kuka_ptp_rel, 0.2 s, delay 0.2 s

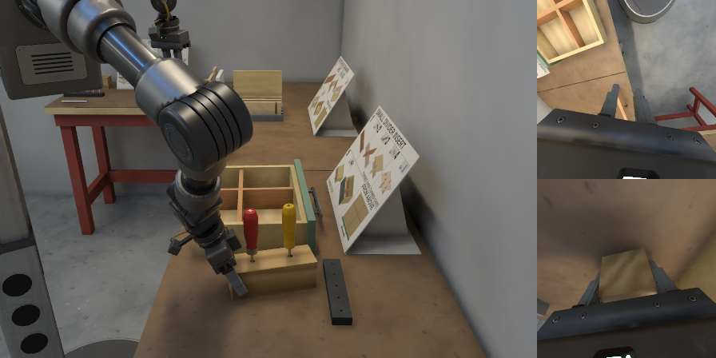R joints 38 65 -112 113 7 -55 111, 302 -416 850, 38 -13 -91, 32 95 0, 70. L joints 115 21 -114 132 -68 4 -132, 413 167 1188, 9 5 -99, -49 87 0, 26. Torso joints 940. Base. Camera -64 -1140 1469, 48 77 -42, 85 -53 0

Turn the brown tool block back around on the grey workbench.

R: PTP_REL {A1 0.07, A2 -1.35, A3 2.27, A4 0.82, A5 -7.01, A6 -3.32, A7 8.92}
R: GRIP(59.9)
L: PTP_REL {A1 0.30, A2 0.06, A3 0.15, A4 0.19, A5 -0.03, A6 0.28, A7 0.15}
SET_torso({t1 -1.9})
